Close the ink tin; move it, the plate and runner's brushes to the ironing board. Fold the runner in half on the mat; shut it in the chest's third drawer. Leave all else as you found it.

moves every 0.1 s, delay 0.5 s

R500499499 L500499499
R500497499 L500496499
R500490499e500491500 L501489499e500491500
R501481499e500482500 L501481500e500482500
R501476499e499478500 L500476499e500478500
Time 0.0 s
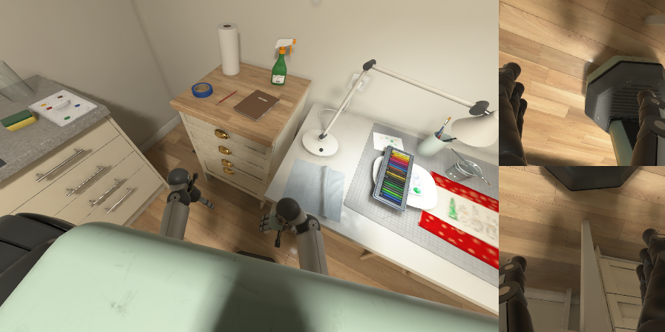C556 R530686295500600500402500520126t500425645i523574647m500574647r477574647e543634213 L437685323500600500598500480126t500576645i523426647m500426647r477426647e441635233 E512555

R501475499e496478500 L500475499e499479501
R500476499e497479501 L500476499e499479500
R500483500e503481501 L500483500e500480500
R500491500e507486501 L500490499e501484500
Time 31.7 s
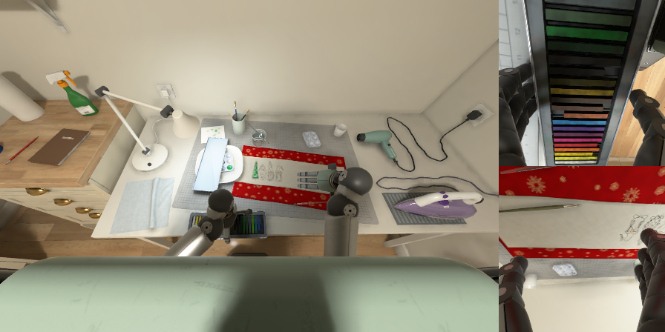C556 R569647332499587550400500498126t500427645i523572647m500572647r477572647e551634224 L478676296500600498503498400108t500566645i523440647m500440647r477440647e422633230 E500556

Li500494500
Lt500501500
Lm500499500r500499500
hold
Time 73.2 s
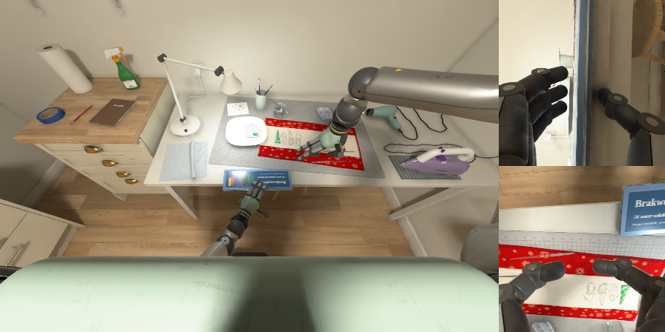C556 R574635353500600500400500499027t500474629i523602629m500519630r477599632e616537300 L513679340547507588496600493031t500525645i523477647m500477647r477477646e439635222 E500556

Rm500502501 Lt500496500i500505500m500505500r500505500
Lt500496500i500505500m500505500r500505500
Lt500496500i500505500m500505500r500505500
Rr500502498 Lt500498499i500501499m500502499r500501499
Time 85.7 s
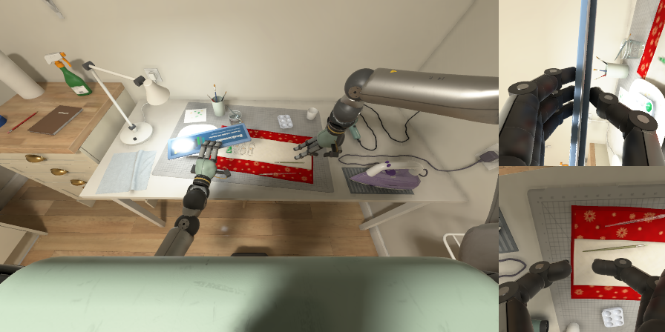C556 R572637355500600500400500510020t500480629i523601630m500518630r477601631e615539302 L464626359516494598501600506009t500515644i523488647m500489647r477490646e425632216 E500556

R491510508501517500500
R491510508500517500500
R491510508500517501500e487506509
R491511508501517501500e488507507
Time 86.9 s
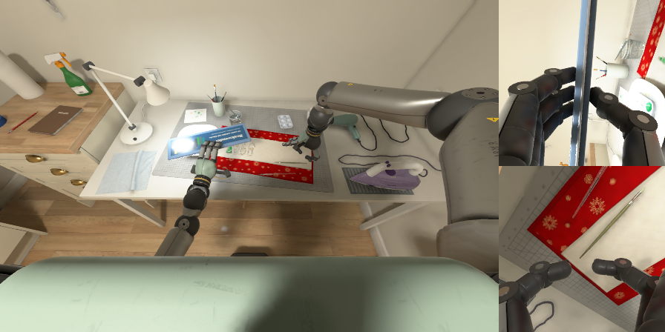C556 R561653367500600499437500578020t500480629i523601630m500518630r477601631e600551313 L464627359516494598501600506009t500515644i523488647m500489647r477490646e425632216 E500556

R491510508501517500500
R491511507501518500500
R491510508500517500500
R493508506500514500500
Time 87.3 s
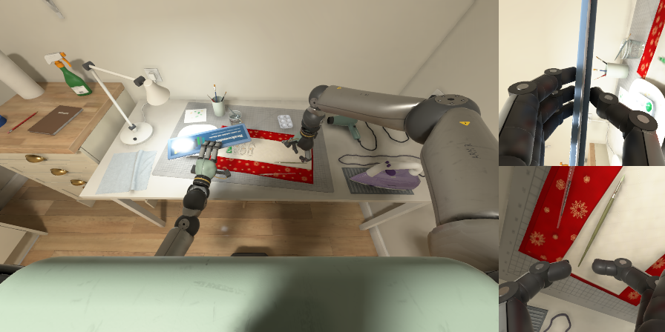C556 R557658370500600499459501591020t500480629i523601630m500518630r477601631e594556315 L464627359516494598501600506009t500515644i523488646m500489647r477490646e425632216 E500556

R495505504501510500500
hold
hold
R500499499500500500500
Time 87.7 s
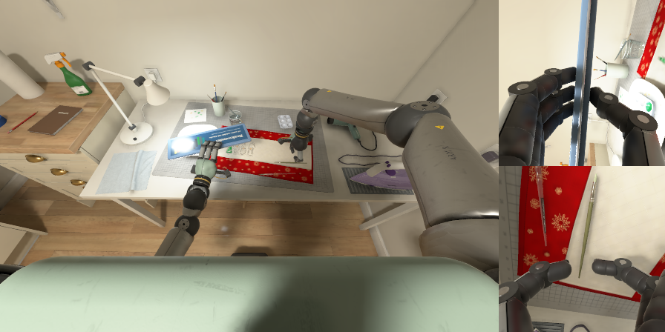C556 R553663374500600500485500599020t500480629i523601630m500518630r477601631e587561317 L464627359516494598501600506009t500515644i523488646m500489647r477490646e425632216 E500556

hold
hold
Lt500481492
hold
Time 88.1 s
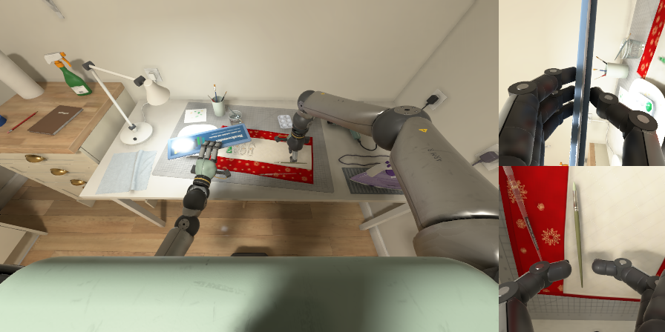C556 R551666377500600500500500600020t500480629i523601630m500518630r477601631e583564318 L464627359516494598501600506009t500515644i523488646m500489647r477490646e425632215 E500556

hold
hold
hold
hold
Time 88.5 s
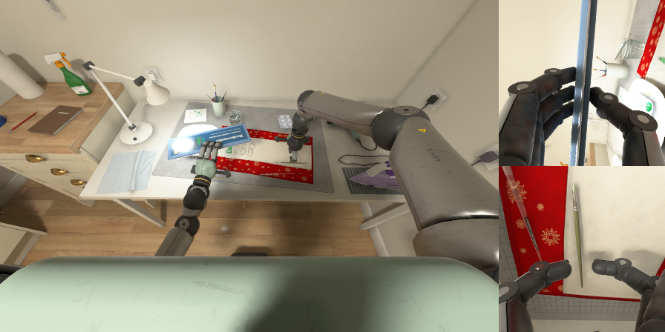C556 R551666377500600500500500600020t500480629i523601630m500518630r477601631e582564318 L464627359516494598501600506009t500515644i523488646m500489647r477490646e425632215 E500556

R500503498
R500509497
R500517496
R500521495
R501519495500501500500
R501516496
R501512498e493505500
R500508499
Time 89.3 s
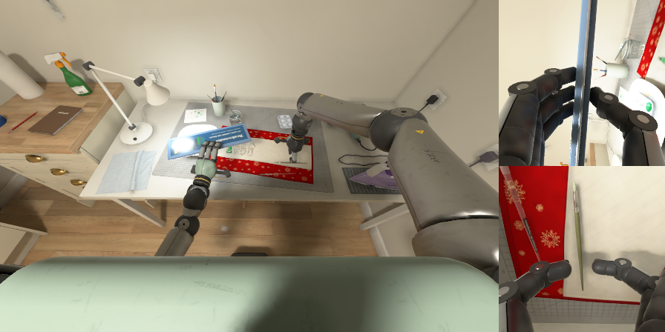C556 R551669376500600500500500600020t500480629i523601630m500518630r477601631e582565318 L464627359516494598501600506009t500515644i523488646m500489647r477490646e425632216 E500556

R499505499
R500504498
R500502498 Lm500513494
hold
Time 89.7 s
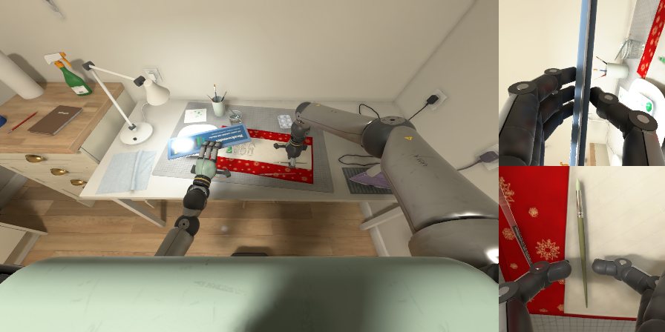C556 R552678375500600499501501600020t500480629i523601630m500518630r477601631e580570317 L464627359516494598501600506009t500515644i523488646m500489647r477490646e425632215 E500556

R500499499
hold
hold
Rt500504500i500501499m500497500r500502498
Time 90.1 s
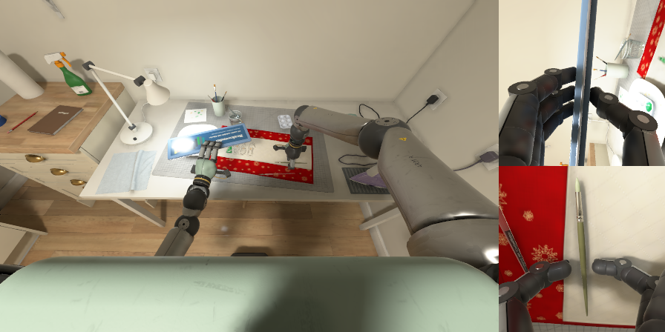C556 R552680375500600499501501600020t500480629i523601630m500518630r477601631e579571317 L464626359516494598501600506009t500515644i523488646m500489647r477490646e425632215 E500556

Rt500505500m500496500
Rm500495500
Rt500504500m500495500
Rt500503500m500495500
Rt500503500m500495500
Rt500504500m500495501
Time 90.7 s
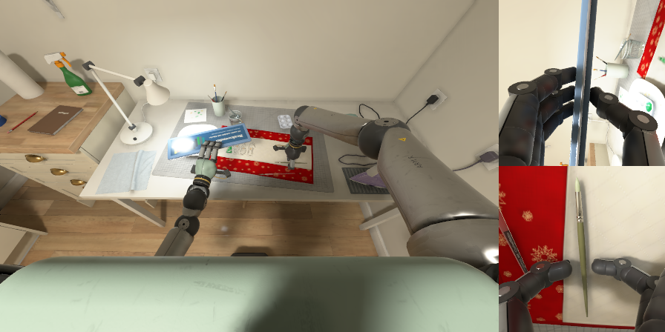C556 R551680375500600499501501600018t500482629i523601631m500517630r477601631e578572317 L464626359516494598501600506009t500515644i523488646m500489646r477490646e425632216 E500556

Rt500504499m500495500
Rt500504499m500495500
Rt500500499m500499500
Rt500501499i500501499m500497498r500501499
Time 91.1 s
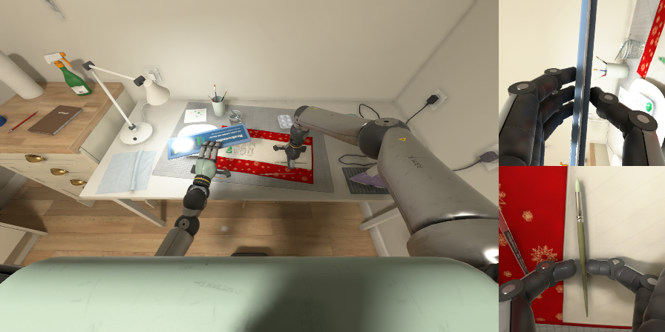C556 R551680375500600499501501600007t500486629i523601631m500511630r477600631e578572317 L464626359516494598501600506009t500515644i523488646m500489646r477490646e425632216 E500556

Rt500502498i500497502m500495496r500498502
Ri500495504r500495504
Rt500503498i500495504m500494497r500494504
Ri500495504r500495504
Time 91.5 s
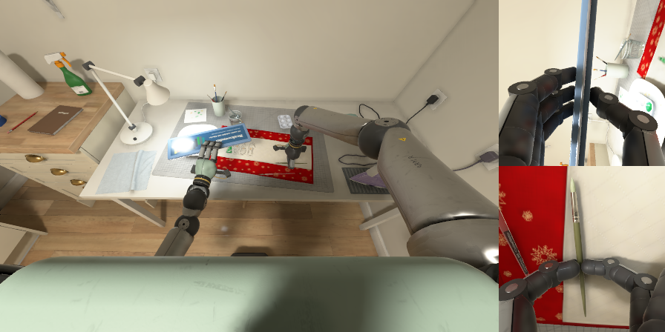C556 R551680375500600499501501600001t500489629i523601631m500507631r477600631e578572317 L464626359516494598501600506009t500515644i523488646m500489646r477490646e425632216 E500556

Rr500493505
Ri500496503
hold
R500499497
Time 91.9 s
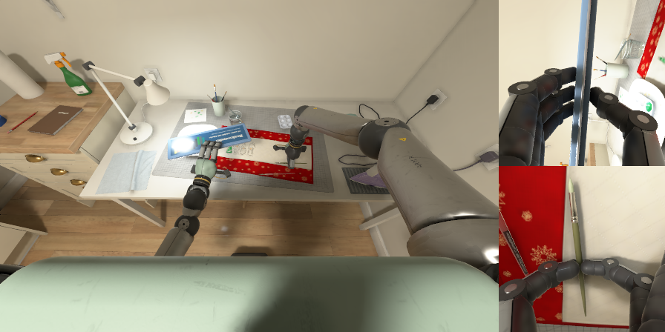C556 R551680375500600500501500600001t500488629i523597634m500507630r477597634e578572317 L464626359516494598501600506009t500515644i523488646m500489646r477490646e425632216 E500556

R501496496
R501493497t500504498r500495503
R500491498
R499489498r500496502
R500489498r500496502
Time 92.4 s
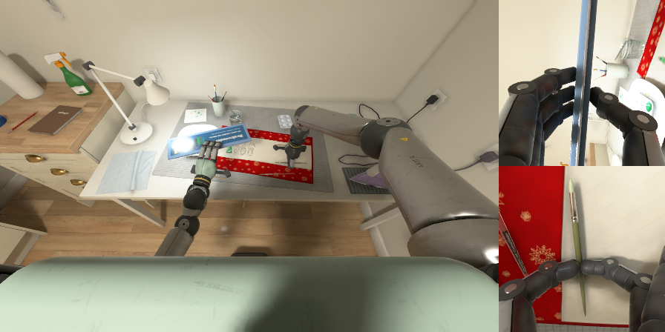C556 R551680376500600501501499600001t500488629i523594636m500506631r477594637e579571317 L464626359516494598501600506009t500515644i523488646m500489646r477490646e425632216 E500556

R500487499r500495502
R500482499
R500478499
R501476499501498500500
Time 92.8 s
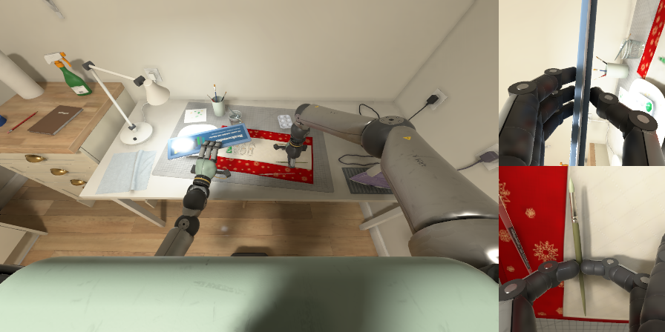C556 R551678375500600500501500600000t500488629i523591639m500506631r477589640e580570317 L464626359516494598501600506009t500515644i523488646m500489646r477490646e425632216 E500556

R501473498502497500500
R502465495503495499500e518478496
R503459490504493499500e522474496
R506456484505491499500
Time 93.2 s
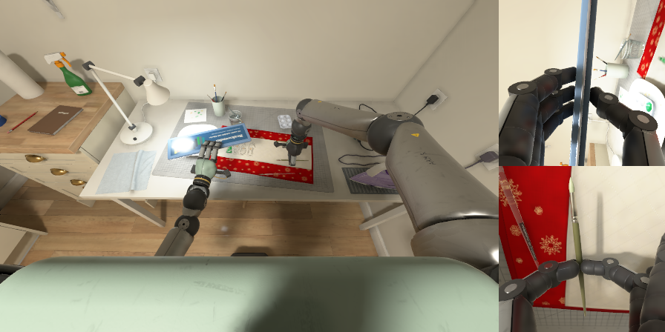C556 R551672375500600500501500600000t500488629i523590639m500506631r477583642e582567317 L464626359516494598501600506009t500515644i523488646m500489646r477490646e425632215 E500556

R508459480505490499500
R509460478506489499500e529470485 Le499500502
R508461477506489499500e527468483
R508460477505489498500e524468482
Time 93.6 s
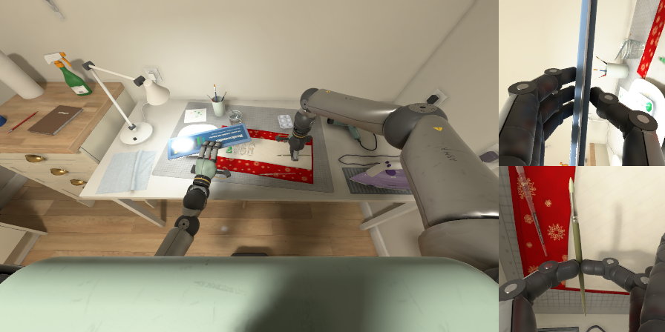C556 R552660374500600502496498600000t500488629i523590639m500506631r477582642e589560316 L464626359516494598501600506009t500515644i523488646m500489646r477490646e425632215 E500556

R508464478505490498500e521474482
R507471483504492499500e517480484
R505480488502494500500
R502490494
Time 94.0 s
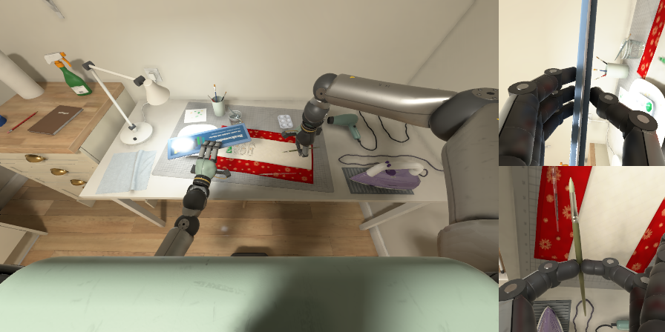C556 R555642367501599512481489598000t500488629i523590639m500507631r477582642e603548311 L464626359516494598501600506009t500515644i523488646m500489646r477490646e425632216 E500556

hold
hold
hold
hold
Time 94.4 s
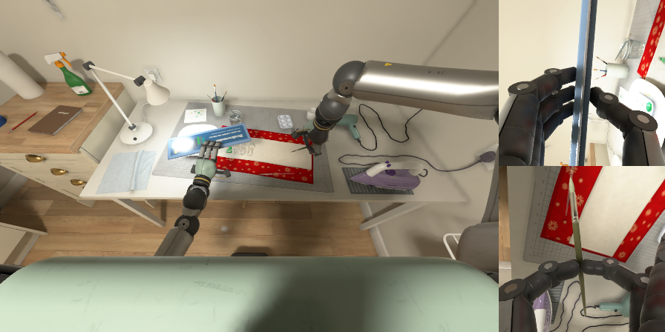C556 R558627359500598520467481592000t500488629i523590639m500507631r477582642e614536303 L464626359516494598501600506009t500516644i523488646m500489646r477490646e425632216 E500556

E496500
E480497
E453491
E421485
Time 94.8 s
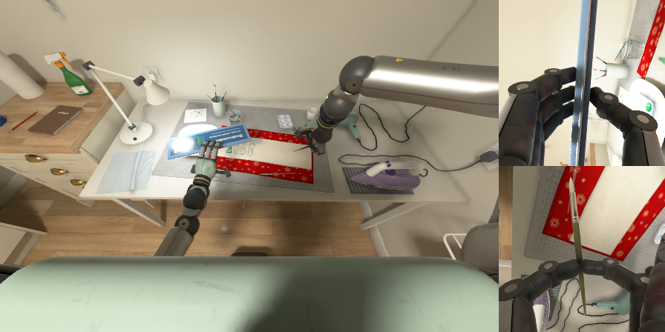C556 R559624358500598520465481592000t500488629i523590639m500507631r477582642e615535301 L464626359516494598501600506009t500516644i523488646m500489646r477490646e425632216 E500556

E391479
R500499499501500500500 E367475
E351472
E347472
E354473
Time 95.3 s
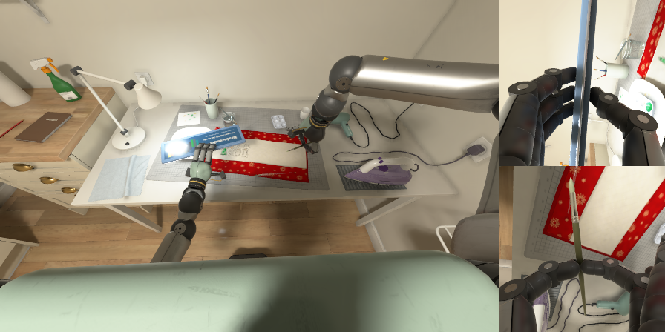C555 R549625361498598520458481589000t500488629i523590639m500507631r477582642e609535309 L454626355509494599501600506009t500516644i523488646m500489646r477490646e426632210 E496555

E371476
E398481
E432487
hold
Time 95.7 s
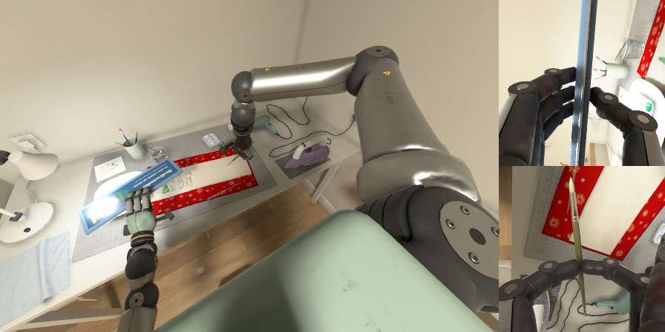C550 R477627367488598517419481556000t500488629i523590639m500507631r477582642e556537352 L398628314458494590498600506009t500516644i523488646m500489646r477490646e446634174 E466550

hold
hold
hold
hold
